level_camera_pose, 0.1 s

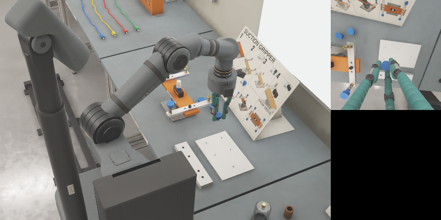R 203 1119 1200, 0 100 -1, 96 0 -27, 28. Base. Camera 1273, 0 67 74, 100 0 0
R551780550500600499596500473028 B500500500

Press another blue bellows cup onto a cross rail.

R549777563500600500596500473027
